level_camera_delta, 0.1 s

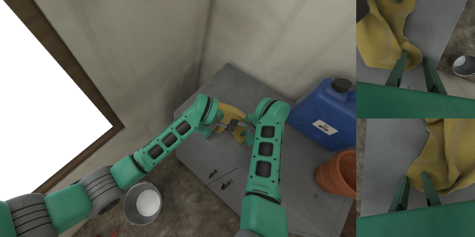R 284 665 240, 0 100 1, 3 -1 100, 29. L 159 655 281, 33 94 10, -63 30 -72, 39. Base. Head 43 63. Camera 1566, 0 89 46, 100 0 0

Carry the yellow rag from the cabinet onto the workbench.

R499507503499500500491 L500500500500500500462 B500500500
